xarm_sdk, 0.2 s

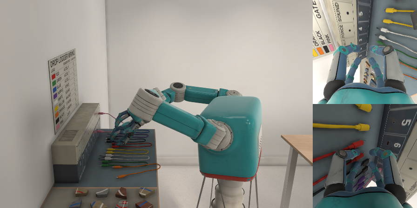R 582 154 25, 67 39 -64, 75 -39 54, 34, tips 0 -24 123, 23 0 124, 0 24 123, -24 0 123. L 478 276 161, 66 39 -64, -4 -84 -55, 33, tips 0 23 123, 23 0 123, 0 -23 123, -23 0 123. Base. Camera -148 1346 650, 37 -88 -29, -92 -39 2
right.set_servo_cartesian([582.4, 154.0, 25.3, 139.5, -33.1, 87.7])
right.set_gripper_position(231)
right.move_thumb(0.0, -24.0, 123.3)
right.move_index(23.3, 0.0, 123.5)
right.move_middle(0.0, 23.8, 123.1)
right.move_ring(-23.9, 0.0, 123.1)
left.set_servo_cartesian([478.1, 275.8, 160.8, -139.6, -32.7, -27.2])
left.set_gripper_position(221)
left.move_thumb(0.0, 23.3, 123.0)
left.move_index(22.8, 0.0, 122.8)
left.move_middle(0.0, -22.8, 123.0)
left.move_ring(-23.4, 0.0, 123.4)
base.move(0.0, 0.0, 0.0)

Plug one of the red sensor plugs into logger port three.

right.set_servo_cartesian([583.2, 154.1, 19.9, 139.4, -33.1, 87.8])
right.set_gripper_position(233)
right.move_index(23.4, 0.0, 123.5)
right.move_middle(0.0, 23.9, 123.0)
right.move_ring(-24.0, 0.0, 123.1)
left.set_servo_cartesian([478.2, 276.0, 161.1, -139.6, -32.7, -27.2])
left.move_thumb(0.0, 23.4, 123.0)
left.move_index(23.6, 0.0, 122.7)
left.move_middle(0.0, -23.1, 123.1)
left.move_ring(-23.3, 0.0, 123.5)
